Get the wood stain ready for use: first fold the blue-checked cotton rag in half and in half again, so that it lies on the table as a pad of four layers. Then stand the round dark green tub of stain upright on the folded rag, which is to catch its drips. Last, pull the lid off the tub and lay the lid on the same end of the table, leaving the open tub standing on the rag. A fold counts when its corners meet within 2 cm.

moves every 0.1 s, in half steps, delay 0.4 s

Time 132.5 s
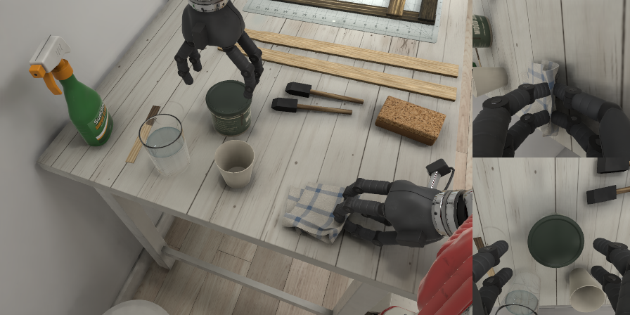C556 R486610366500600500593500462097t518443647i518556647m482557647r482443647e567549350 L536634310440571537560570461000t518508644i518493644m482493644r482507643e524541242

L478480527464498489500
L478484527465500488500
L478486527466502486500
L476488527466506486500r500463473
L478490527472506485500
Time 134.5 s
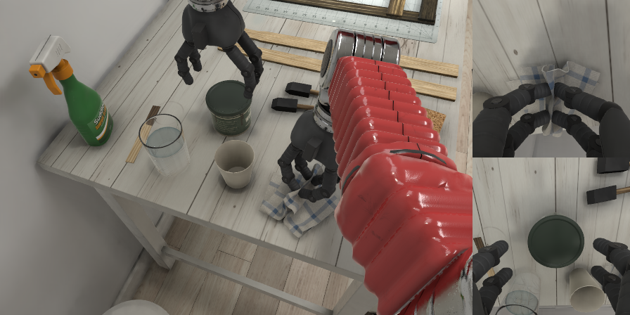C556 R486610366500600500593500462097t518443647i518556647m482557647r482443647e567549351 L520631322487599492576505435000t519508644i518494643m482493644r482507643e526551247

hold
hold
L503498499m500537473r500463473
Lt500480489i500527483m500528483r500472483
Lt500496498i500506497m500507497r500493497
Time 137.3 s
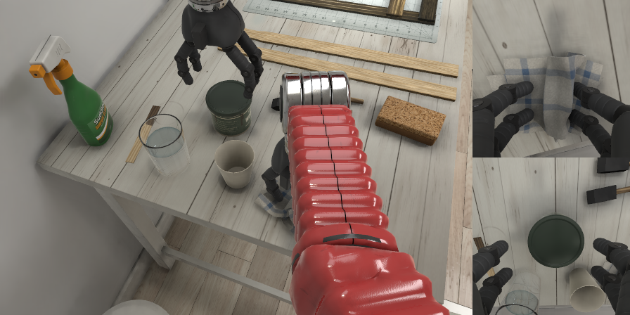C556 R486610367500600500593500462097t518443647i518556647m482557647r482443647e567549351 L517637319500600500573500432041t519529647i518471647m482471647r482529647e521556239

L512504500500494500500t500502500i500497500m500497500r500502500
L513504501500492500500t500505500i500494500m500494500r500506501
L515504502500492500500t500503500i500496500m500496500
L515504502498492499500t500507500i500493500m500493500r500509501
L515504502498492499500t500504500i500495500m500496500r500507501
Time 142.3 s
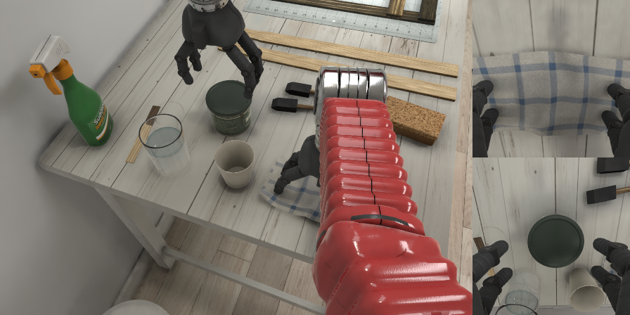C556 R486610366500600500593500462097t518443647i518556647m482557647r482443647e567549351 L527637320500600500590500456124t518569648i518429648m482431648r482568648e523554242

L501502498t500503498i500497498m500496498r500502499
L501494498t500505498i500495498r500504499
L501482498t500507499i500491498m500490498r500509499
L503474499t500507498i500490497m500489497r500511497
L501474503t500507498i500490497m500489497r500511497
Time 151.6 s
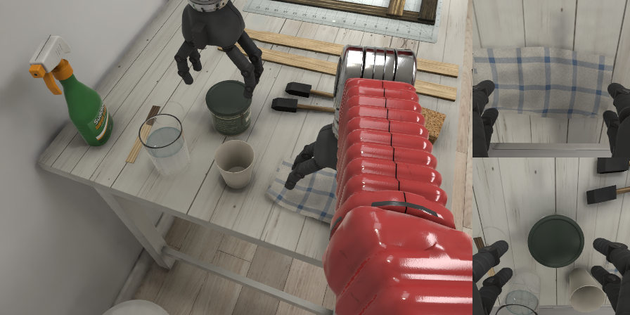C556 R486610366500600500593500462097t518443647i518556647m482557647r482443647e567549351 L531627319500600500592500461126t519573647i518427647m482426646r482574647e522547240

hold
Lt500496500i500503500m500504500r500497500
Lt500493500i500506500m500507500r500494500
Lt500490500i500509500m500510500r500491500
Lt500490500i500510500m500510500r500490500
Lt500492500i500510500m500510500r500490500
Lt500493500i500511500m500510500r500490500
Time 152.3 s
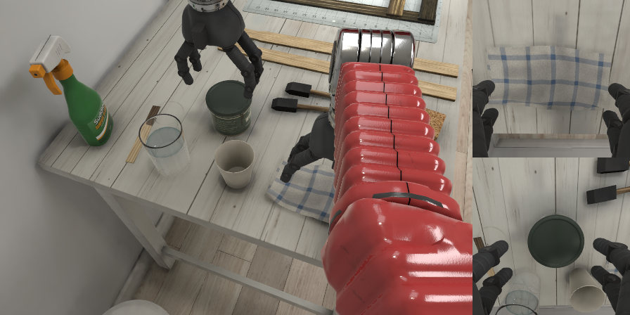C556 R486610366500600500593500462097t518443647i518556647m482557647r482443647e567549351 L530624320500600500592500461126t519571647i518429647m482429647r482572647e522546240

Lt500495500i500510500m500510500r500490500
Lt500495500i500504500m500505500r500497500
Lt500494500i500504500m500504500r500497500
Lt500501500i500503500m500504500r500497500
Lt500491501i500522499m500522499r500478499
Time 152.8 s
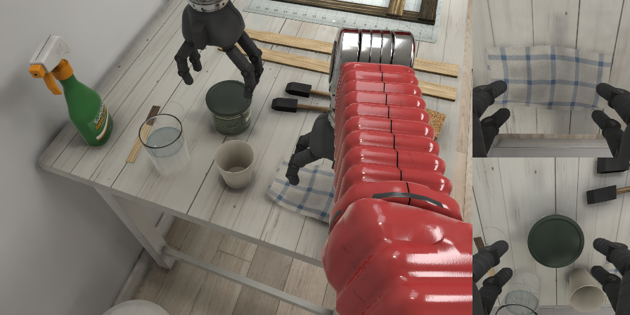C556 R486610366500600500593500462097t518443647i518556647m482557647r482443647e567549351 L530624320500600500592500461097t518557647i518444647m482444647r482556647e522546240

Lt500501500i500501500m500501500r500500499
Lt500498500m500496500r500502500
Lt500501499r500509500
hold
hold
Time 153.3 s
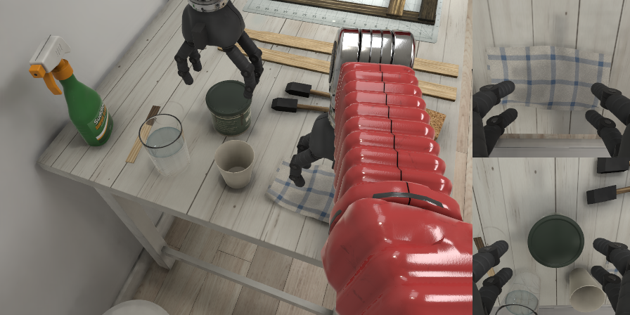C556 R486610366500600500593500462097t518443647i518556647m482557647r482443647e567549351 L530624320500600500592500461075t518550647i518458647m482459647r482543647e522546240

Lt500496500i500502500m500503500r500498500
Lt500493500i500506500m500507500r500494500
Lt500490500i500509500m500510500r500490500
Lt500490500i500511500m500511500r500489500
Lt500496500i500504500m500505500r500496500
Lt500496500i500505500m500504500r500496500
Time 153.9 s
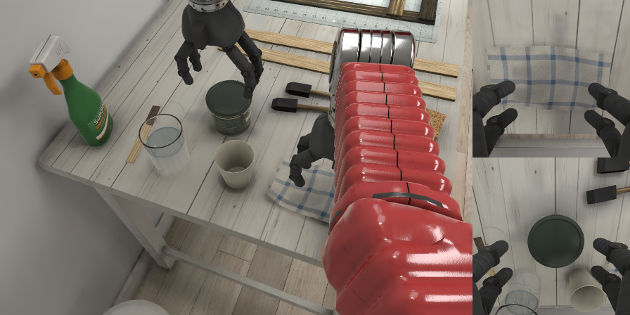C556 R486610366500600500593500462097t518443647i518556647m482557647r482443647e567549351 L530624320500600500592500461081t518548647i518451647m482452647r482549647e522546240

Li500505499m500505499r500495499
Lt500487498i500519497m500519497r500481497
Lt500499500i500501500m500501500r500498500
hold
Li500492501
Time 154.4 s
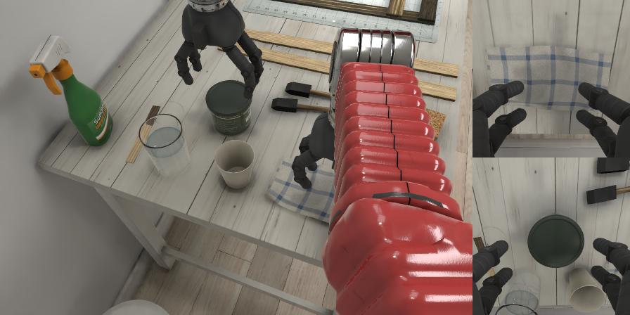C556 R486610366500600500593500462097t518443647i518556647m482557647r482443647e567549351 L530624320500600500592500461060t518537647i518461647m482462647r482539647e522546240

hold
hold
hold
L502502501500502500500i500501500m500501500r500499500
L500512504500506500500t500493499i500510498m500510498r500490498
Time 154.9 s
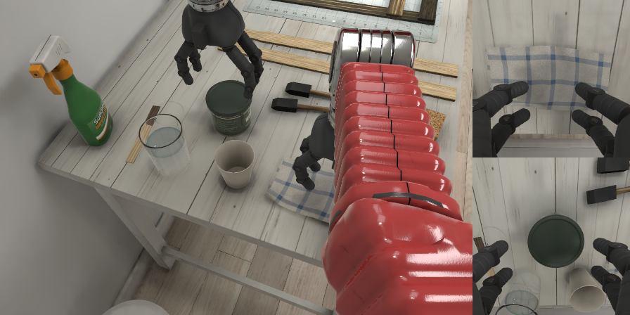C556 R486610366500600500593500462097t518443647i518556647m482557647r482443647e567549351 L530624320500600500592500461055t518535647i518464647m482465647r482535647e522546240

L498522506500506500500t500499500i500501500m500501500r500499500
L500526504t500497500i500503500m500502500r500497500
L502528501i500500501m500500501
L503528499t500489498i500515497m500515497r500485497
L503526499t500499500i500501500m500500501r500499500
L501520498t500499501i500500501m500500501r500500501
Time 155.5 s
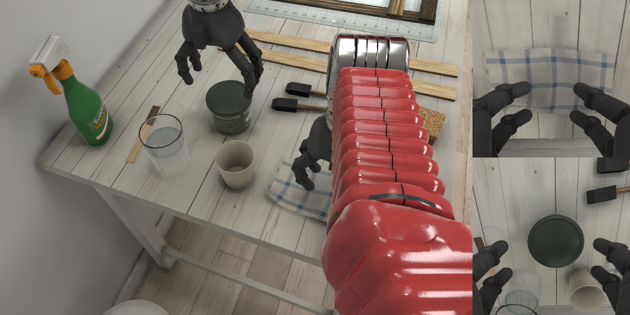C556 R486610367500600500593500462097t518443647i518556647m482557647r482443647e567549351 L530628321500600500591500458048t518532646i518468646m482469646r482531646e523549241

L501516498
L501516498m500499500
L502512501
hold
L501504498
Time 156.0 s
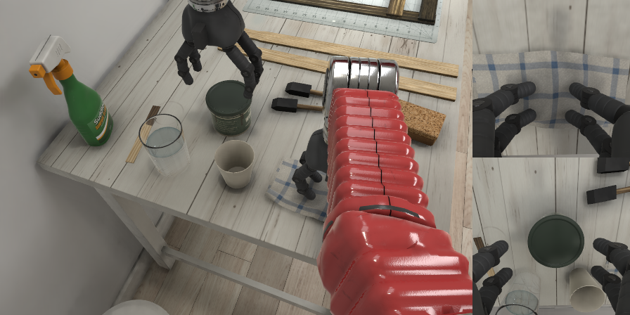C556 R486610367500600500593500462097t518443647i518556647m482557647r482443647e567549351 L530635321500600500591500458041t518529647i518472647m482472647r482528646e523553242

Lt500500499
hold
hold
Lm500499500
Lt500501501i500501500
Lt500497500i500503500m500502500r500497500
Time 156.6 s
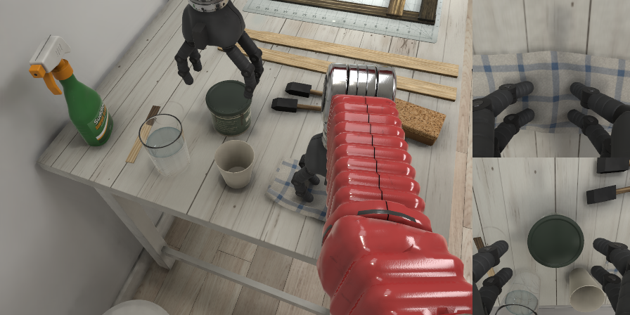C556 R486610366500600500593500462097t518443647i518556647m482557647r482443647e567549351 L530637321500600500591500458041t518529646i518472647m482472646r482528647e523554242

Lt500493498i500512497m500512497r500488497
Lt500479493i500531488m500530489r500469488
Lt500469486i500543477m500543477r500456477
Lt500478492i500530486m500529486r500470486
Lt500491498i500511497m500515495r500485495
Lt500493499i500508499m500512497r500489497
Lt500501501i500497502m500501501r500500501
Lt500509503i500485505m500489504r500511504
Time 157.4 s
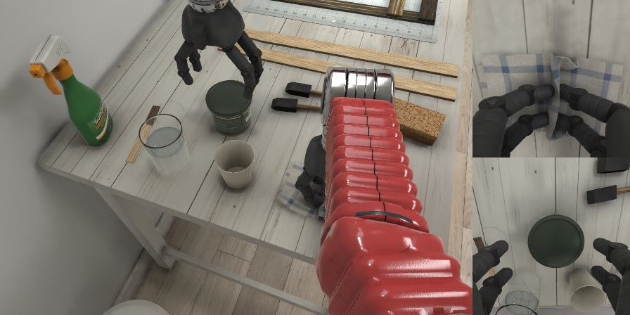C556 R486610366500600500593500462097t518443647i518556647m482557647r482443647e567549351 L530638321500600500591500458000t518511642i518496639m482492640r482507640e523555242

Lt500511503i500482505m500486504r500515504
Lt500512504i500484505m500486504r500515504
Lt500509503m500489503r500510503
Lt500507502i500495502m500492502r500507502
Lt500504501i500498501m500495501r500504501
Lt500499500i500501500m500501500r500499500
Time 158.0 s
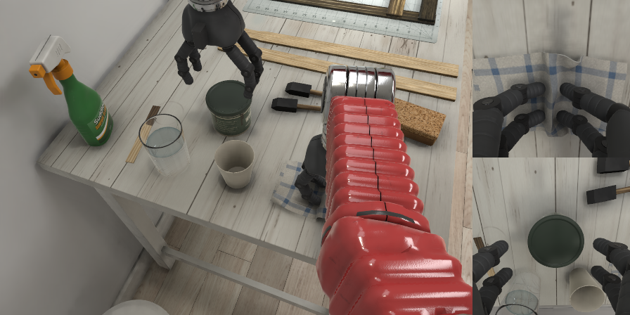C556 R486610366500600500593500462097t518443647i518556647m482557647r482443647e567549351 L530637321500600500591500458023t518520646i518481645m482482645r482519645e523554242

Lt500485496i500518494m500519494r500481494
Lt500473489i500534483m500535483r500465483
Lt500467482i500543473m500543473r500457473
Lt500481491i500525486m500526486r500474486
Lt500488495i500516493m500518492r500482492
Lt500490496i500513495m500515494r500485494
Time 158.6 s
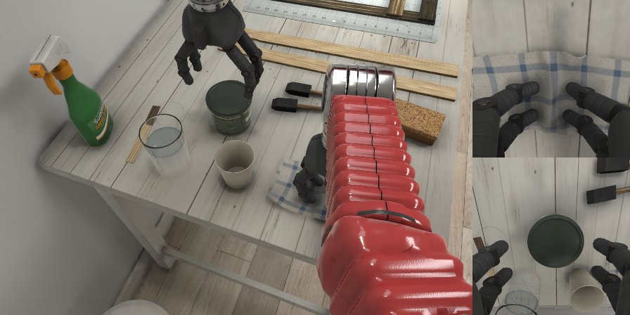C556 R486610366500600500593500462097t518443647i518556647m482557647r482443647e567549351 L530637321500600500591500458013t518516645i518487644m482486644r482514644e523555242

Lt500486494i500518491m500520490r500480490
Lt500480489i500526484m500528483r500472483
Lt500477487i500530480m500532479r500468479
Lt500474485i500533477m500535476r500465476
Lt500474484i500534476m500536475r500464475
hold
Lt500473483m500536474r500464473
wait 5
L502484501
L502472501
L501462498
L501458498i500535475
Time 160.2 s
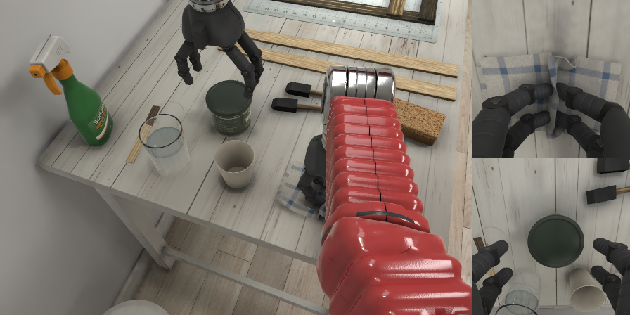C556 R486610366500600500593500462097t518443647i518556647m482557647r482443647e567549351 L530637321500600500591500458000t519509644i518495642m482493643r482507643e523554242

L500458500r500463473
L503466499
L503480499
Lm500536474
hold
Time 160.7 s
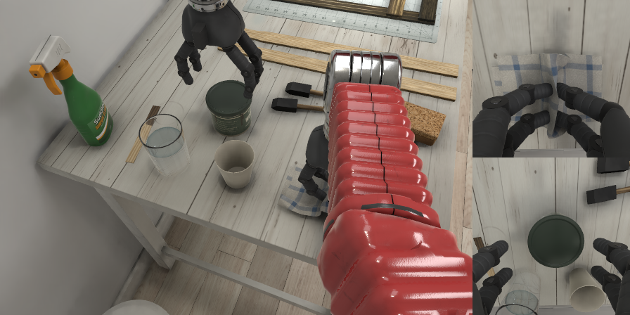C556 R486610366500600500593500462097t518443647i518556647m482557647r482443647e567549351 L530629321500600500591500458000t519509644i518495642m482493643r482507643e522550241

hold
hold
hold
hold
hold
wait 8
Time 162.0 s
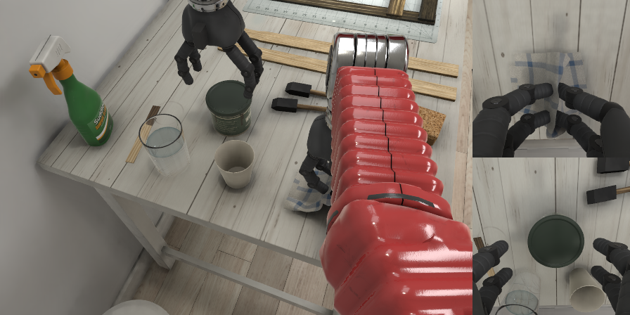C556 R486610367500600500593500462097t518443647i518556647m482557647r482443647e567549351 L530626321500600500591500458000t519509644i518495642m482493643r482507643e522549241

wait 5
L498484499507500511500
L494470501511500524500
L493466503514500530500e504448490
L490470505514500530500
L484472507514500530500
L482476505515500528500
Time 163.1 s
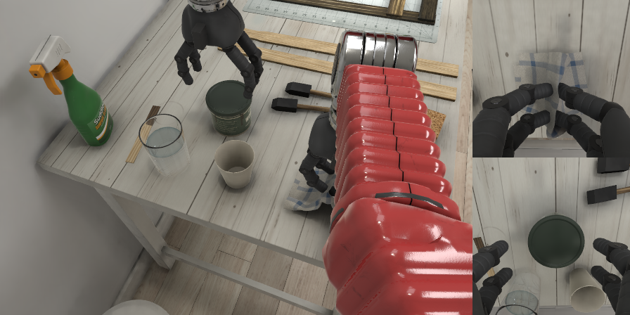C556 R486610366500600500593500462097t518443647i518556647m482557647r482443647e567549351 L529624321492600504590509458000t519509644i518495642m482493643r482507643e522545240

L481480507514500530500
L476484508516500531500
L475488510514500530500m500537473
L473490509514500530500
L476490508514500530500
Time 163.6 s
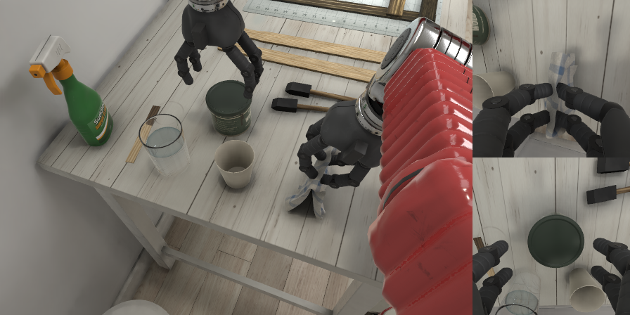C556 R486610366500600500593500462097t518443647i518556647m482557647r482443647e567549351 L523617323464592517583539461000t519509644i518495642m482493643r482507643e524534239

L480490509513502527500
L487492506508500517500
L497496501503500507500
hold
hold
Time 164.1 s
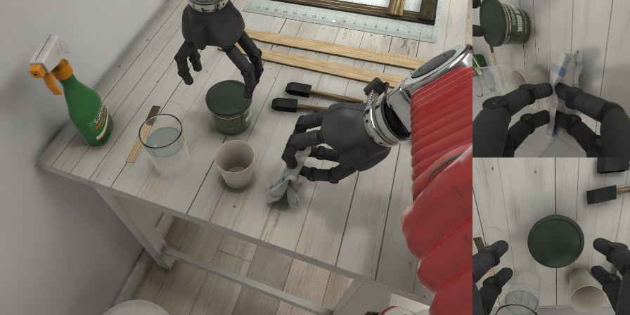C556 R486610366500600500593500462097t518443647i518556647m482557647r482443647e567549351 L516615326441576528569565468000t519509644i518494643m482493643r482507643e527531241

hold
hold
hold
hold
hold
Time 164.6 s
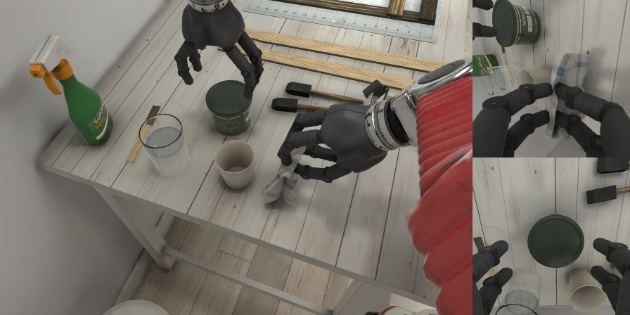C556 R486610366500600500593500462097t518443647i518556647m482557647r482443647e567549351 L515614326439574529567567469000t519509644i518494643m482493644r482507643e527531242

L500496500
hold
hold
hold
hold
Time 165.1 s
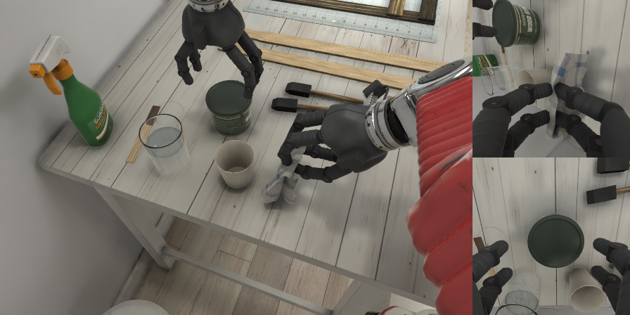C556 R486610367500600500593500462097t518443647i518556647m482557647r482443647e567549351 L515614326439574529567567469000t519509644i518494643m482493643r482507643e527531242

hold
hold
hold
hold
Li500536474
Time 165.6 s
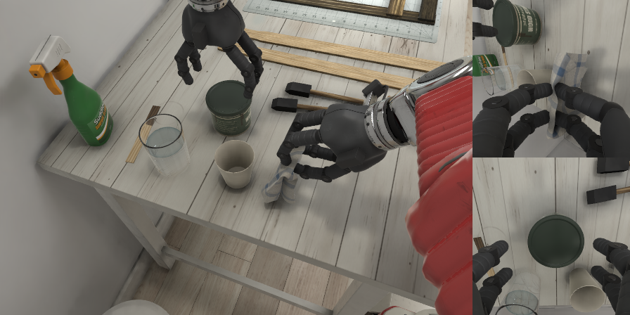C556 R486610367500600500593500462097t518443647i518556647m482557647r482443647e567549351 L515614326439574529567567469000t519509644i518494643m482493644r482507643e527531242

hold
hold
hold
hold
hold
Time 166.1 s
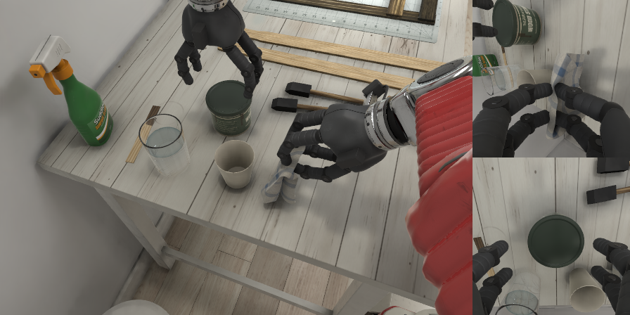C556 R486610366500600500593500462097t518443647i518556647m482557647r482443647e567549351 L515614326439574529567567469000t519509644i518494643m482493644r482507643e527531242

hold
hold
hold
hold
hold
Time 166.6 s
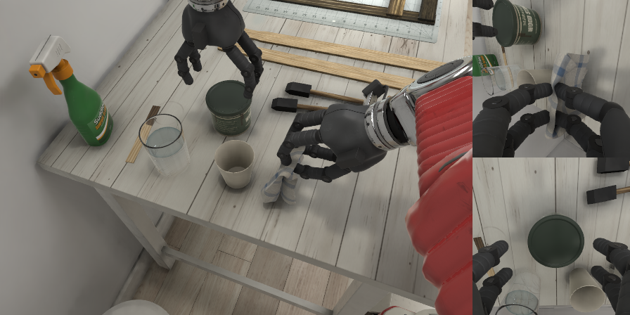C556 R486610366500600500593500462097t518443647i518556647m482557647r482443647e567549351 L515614326439574529567567469000t519509644i518494643m482493644r482507643e527531242

hold
hold
hold
hold
hold
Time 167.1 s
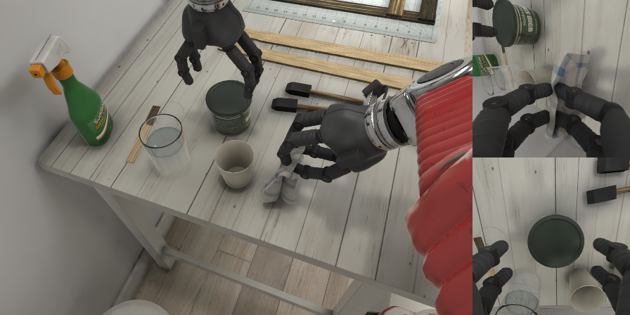C556 R486610366500600500593500462097t518443647i518556647m482557647r482443647e567549351 L515614326439574529567567469000t519509644i518494643m482493644r482507643e527531242

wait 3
L507502497493500489500
L510504495489500476500
L510506495486500470500
L510506495484500469500
L510506495484500469500
L510502495486500470500
L510502495486500470500
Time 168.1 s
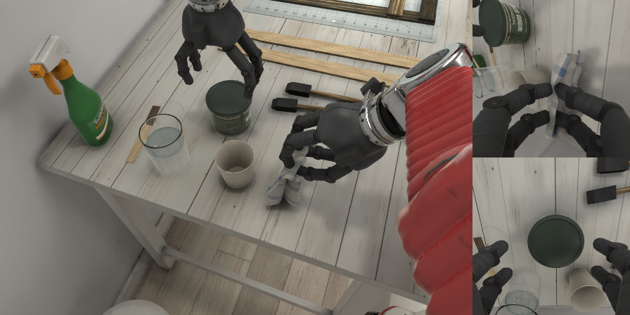C556 R486610366500600500593500462097t518443647i518556647m482557647r482443647e567549351 L517616325450584523576555464000t519509644i518494643m482493644r482507643e525532240

L510502495486500470500
L508502495484500469500
L508502495485500467500
L509504496484500469500
L509504496484500469500
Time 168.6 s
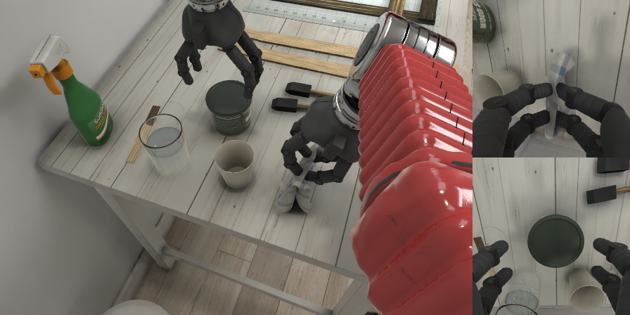C556 R486610366500600500593500462097t518443647i518556647m482557647r482443647e567549351 L520618324477597511587526459000t519509644i518495643m482493644r482507644e523538239

L506504499484500469500r500463472
L501504498486500470500
L501506498486500470500
L502506501488500474500
L503504499491500485500t500472482
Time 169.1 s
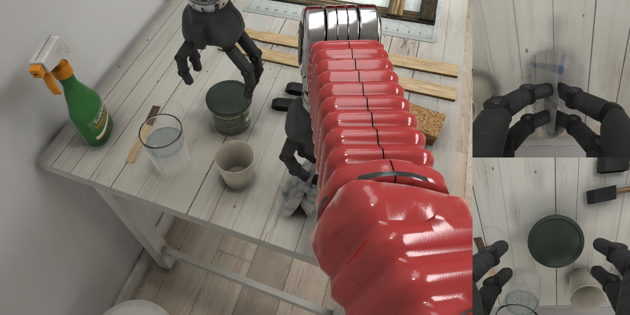C556 R486610367500600500593500462097t518443647i518556647m482557647r482443647e567549351 L522620323506600497590493458000t519509644i518495643m482493643r482507644e524547244

Lr500462472
hold
hold
hold
hold
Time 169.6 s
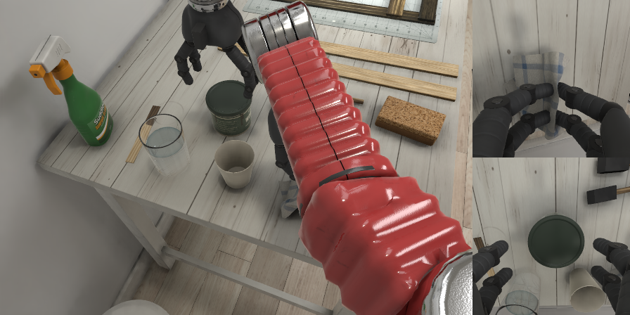C556 R486610367500600500593500462097t518443647i518556647m482557647r482443647e567549351 L523621323525596488587472459000t519509644i518495642m482493643r482507644e528554250

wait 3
L507490497507500511500
L513482494513500525500
L518478490516500531500
L520478491516500534500e483444463
L519480493516500531500e492442471
L519482493516500531500e496446476
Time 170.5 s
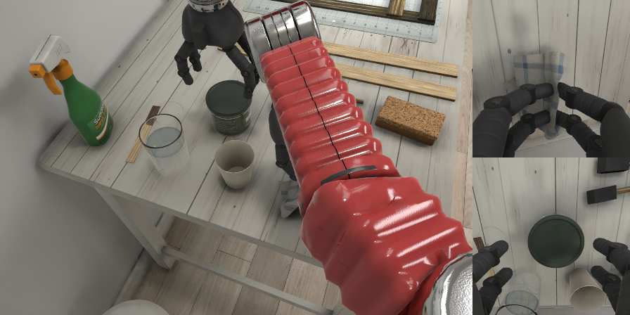C556 R486610367500600500593500462097t518443647i518556647m482557647r482443647e567549351 L524620322519598491589479458000t519509644i518495642m482493643r482507644e525550246

L520486491516500531500
L520488491515500533500
L517488492515500533500
L515492495517500532500
L500504500516500531500
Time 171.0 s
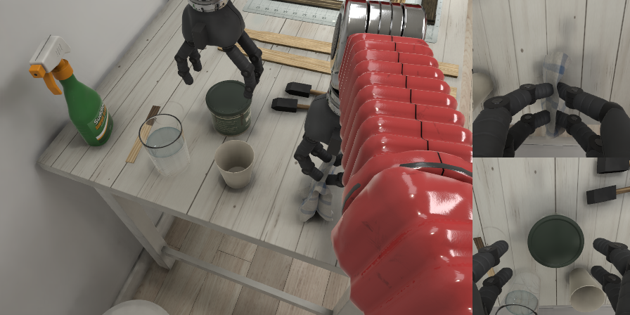C556 R486610366500600500593500462097t518443647i518556647m482557647r482443647e567549351 L527616321488599505590513458000t519509644i518495643m482493643r482507644e523536238

L488514504514500530500
L477518509511500524500
L474520512
L475522510499500497500
L481522507495500490500
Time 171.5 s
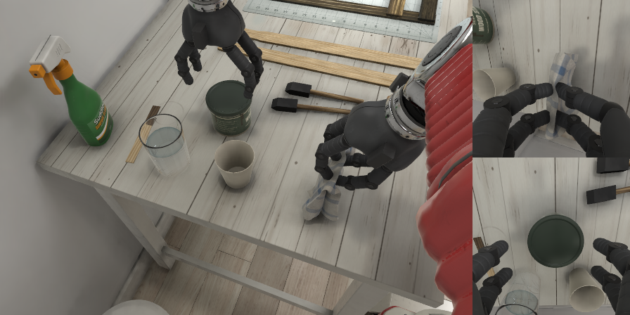C556 R486610366500600500593500462097t518443647i518556647m482557647r482443647e567549351 L529616320460590519581545462000t519509644i518495643m482493643r482507644e527528240

L491512504
L497500501499500497500
L503496499
hold
hold
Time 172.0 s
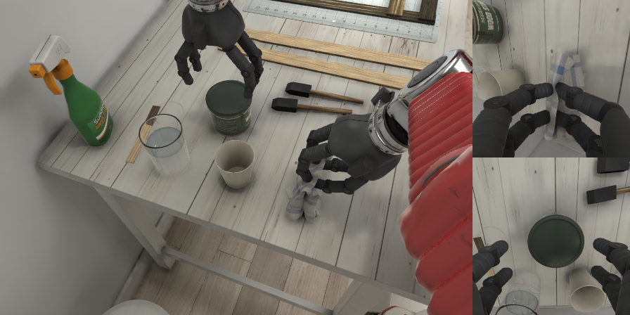C556 R486610367500600500593500462097t518443647i518556647m482557647r482443647e567549351 L522622323457588520580548463000t519509644i518495643m482493643r482507644e526533241

hold
L504494498494500487500
L507492497487500475500
L507492497484500469500
L509494496484500466500
L510498495485500467500
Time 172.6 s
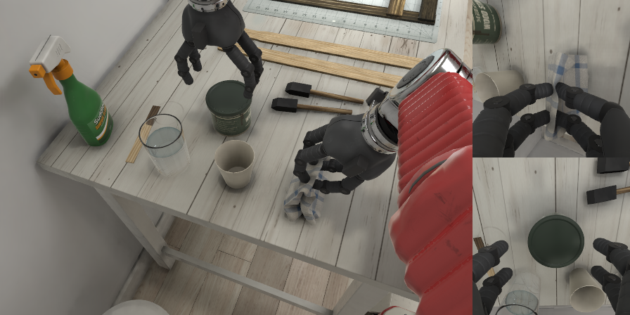C556 R486610367500600500593500462097t518443647i518556647m482557647r482443647e567549351 L522622323458589520580546462000t519509644i518495643m482493643r482507644e525533240

L510500495485500467500
L509508496486500470500
L508514498487500475500
L502518501
L496518502
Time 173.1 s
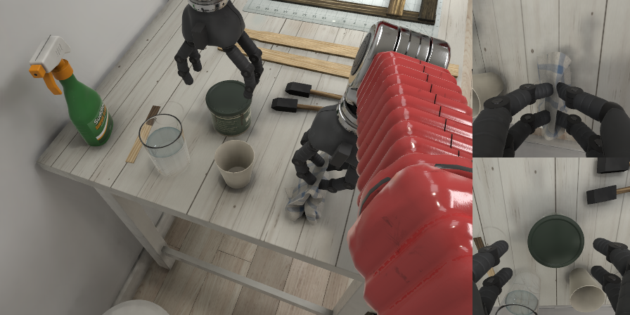C556 R486610366500600500593500462097t518443647i518556647m482557647r482443647e567549351 L525621322487599507590515458000t519509644i518495643m482493643r482507644e523540240

L497512501501500503500
hold
hold
hold
hold
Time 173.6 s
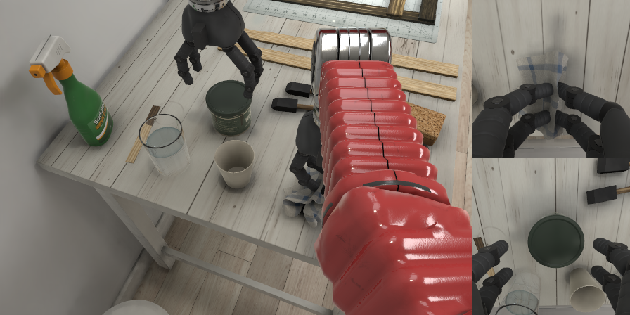C556 R486610367500600500593500462097t518443647i518556647m482557647r482443647e567549351 L526626321501600499591499458000t519509644i518495643m482493643r482507644e523547242

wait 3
L504508500500490500500
L505518503500482500500
L504522505500486500500
L500522504502496501500
L496522502502506501500
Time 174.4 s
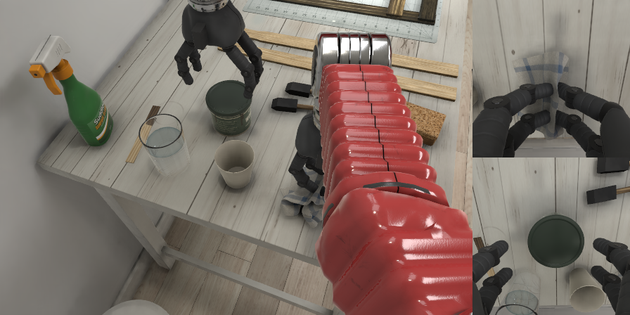C556 R486610366500600500593500462097t518443647i518556647m482557647r482443647e567549351 L526626322500600500591500459000t519509644i518495643m482493643r482507644e523547242

L494518501500512500500
L496510502
hold
hold
hold
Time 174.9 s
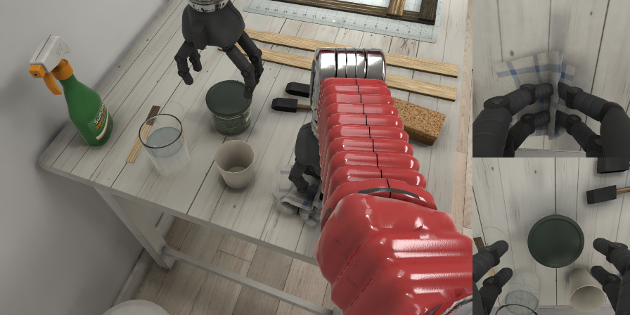C556 R486610366500600500593500462097t518443647i518556647m482557647r482443647e567549351 L525633323500600500593500463000t519509644i518495643m482493643r482507644e524551244

hold
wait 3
L514490497497496512500e510476514
L527480495492492523500
L536476495492490531500
L539482491494490532500
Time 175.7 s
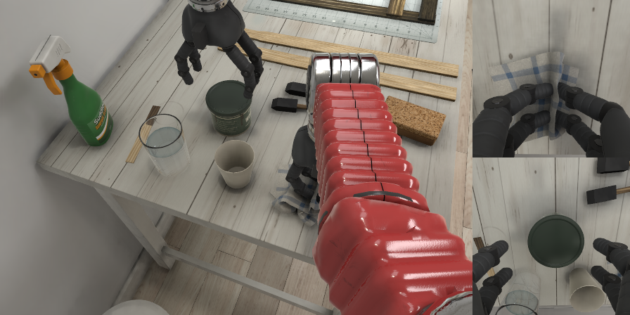C556 R486610367500600500593500462097t518443647i518556647m482557647r482443647e567549351 L525634323500600500592500461000t519509644i518495643m482493643r482507644e524551244

L541492488500492531500
L542498489505494527500
L541502488506494525500
L535504489506494520500e520490520
L523502493504498512500e510500511
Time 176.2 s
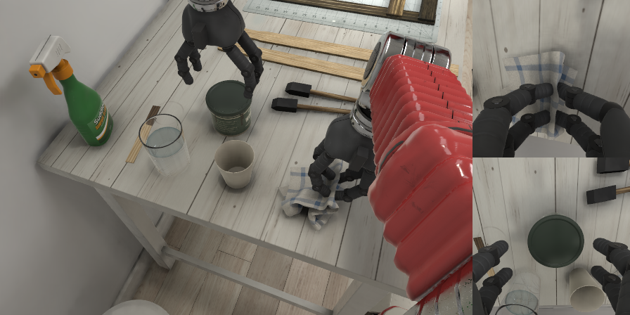C556 R486610366500600500593500462097t518443647i518556647m482557647r482443647e567549351 L533630321475597494592522468000t519509644i518495643m482493643r482507644e531540251

hold
hold
hold
hold
hold
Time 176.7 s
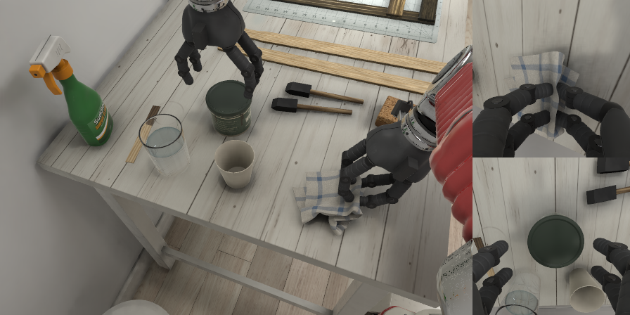C556 R486610367500600500593500462097t518443647i518556647m482557647r482443647e567549351 L539631319461592497589537472000t519509644i518495643m482493643r482507644e535537255

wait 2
L490492501499502490500
L480488502499506478500
L475488503501508472500
L476492504502510471500
L476496504501510472500
L475502503501512472500
